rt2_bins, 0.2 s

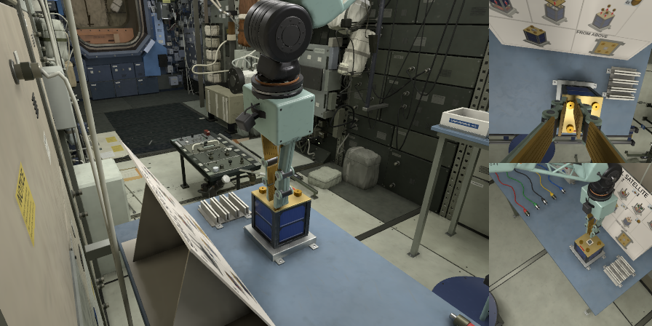R 899 -243 974, -13 -12 -98, -3 -99 13, 16. Camera 1262 250 1327, -45 -79 -42, -87 50 -1

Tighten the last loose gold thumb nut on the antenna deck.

0 128 128 128 120 119 67 237
